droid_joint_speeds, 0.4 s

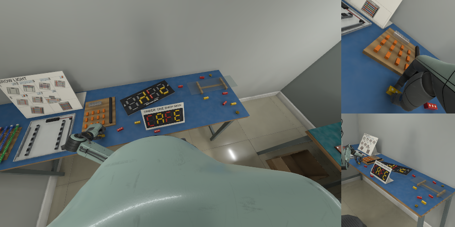R joints -53 16 94 -31 -89 53, 499 391 23, 1 0 -100, 99 -11 1, 1, tips 20 42 149, 21 70 151, 8 53 85, -13 49 75. Torso joints 635. Base. Camera 95 -18 799, 50 -14 -86, -26 -96 0

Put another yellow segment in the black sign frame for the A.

[0.01, 0.04, 0.13, 0.00, -0.14, -0.10, 1.00, 0.000, 0.000, 0.000, 0.000, 0.000, 0.000, 0.001, 0.000, -0.007, 0.000, 0.003, -0.006, 0.000, 0.000, 0.000, 0.000]
